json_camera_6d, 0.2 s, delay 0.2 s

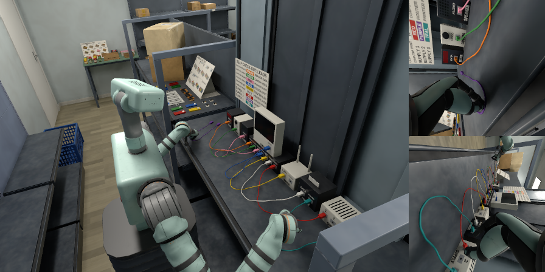R 327 317 888, 73 51 45, -16 -52 84, 14, tips 12 20 105, 13 58 105, 5 36 62. L -82 17 1614, -24 44 86, -84 34 -41, 0, tips 10 -39 104, 16 -44 106, 5 -38 53. Base. Camera 882, -7 -84 -53
{"right": {"position": [0.327, 0.317, 0.888], "rotation": [-0.665, 0.686, 0.295, -0.160, -0.516, 0.841], "gripper": 0.014, "thumb": [0.012, 0.020, 0.105], "index": [0.013, 0.058, 0.105], "middle": [0.005, 0.036, 0.062]}, "left": {"position": [-0.082, 0.017, 1.614], "rotation": [0.479, 0.828, -0.291, -0.844, 0.342, -0.413], "gripper": 0.000, "thumb": [0.010, -0.039, 0.104], "index": [0.016, -0.044, 0.106], "middle": [0.005, -0.038, 0.053]}, "base": [0.000, 0.000, 0.000]}

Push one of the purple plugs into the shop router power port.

{"right": {"position": [0.328, 0.317, 0.889], "rotation": [-0.665, 0.686, 0.295, -0.160, -0.516, 0.841], "gripper": 0.015, "thumb": [0.012, 0.020, 0.105], "index": [0.013, 0.058, 0.105], "middle": [0.005, 0.036, 0.062]}, "left": {"position": [-0.071, 0.050, 1.569], "rotation": [0.521, 0.809, -0.272, -0.808, 0.364, -0.463], "gripper": 0.000, "thumb": [0.014, -0.048, 0.100], "index": [0.016, -0.031, 0.100], "middle": [0.005, -0.038, 0.053]}, "base": [0.000, 0.000, 0.000]}
